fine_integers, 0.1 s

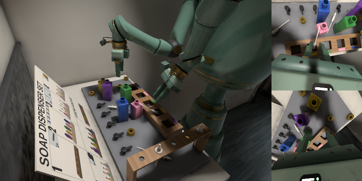R 411 -271 157, 0 0 -100, -60 -80 0, 58. L 336 -45 122, 49 -18 -85, -33 -94 1, 26. Base. Camera 687 368 493, -42 -73 -54, -88 48 4
41099,-27101,15656,-29817,9847,52,5839,33564,-4467,12180,28885,-4883,8197,2636,0,0,0

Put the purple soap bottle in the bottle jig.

43147,-27001,15516,-29808,9852,41,5839,34196,-4690,11378,29199,-5095,7433,2636,15,18,-3
